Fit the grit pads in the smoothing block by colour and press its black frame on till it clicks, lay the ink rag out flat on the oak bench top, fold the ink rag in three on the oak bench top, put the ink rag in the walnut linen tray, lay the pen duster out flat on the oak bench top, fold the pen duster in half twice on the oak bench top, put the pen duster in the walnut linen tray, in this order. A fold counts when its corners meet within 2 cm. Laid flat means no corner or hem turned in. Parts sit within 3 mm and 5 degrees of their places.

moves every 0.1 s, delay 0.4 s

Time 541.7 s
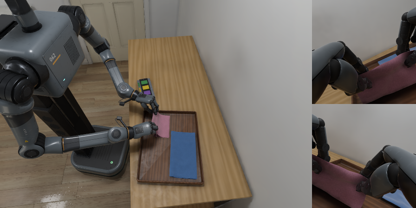C554 R496718367553577535582443501000t517536624i524552625m506549625r486543556e368680326 L496720392551576460419558508000t517465624i524448625m506451626r486458556e412675490

R495508500500500497500 L494508500500500498500
R495507500 L495507500500500498500
R495506500500500499500 L496506501500500498500
R496504500500500499500 L497504500
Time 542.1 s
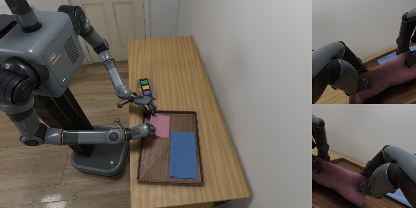C554 R493722367556575535580440501000t517536624i524552625m506549625r486543556e363681340 L494723392553574460421561508000t517465624i524448625m506451626r486458556e411675490

R497503500500500499500 L498503500500500499500
R498503500 L498502501
L499502501
R500501500499500499500
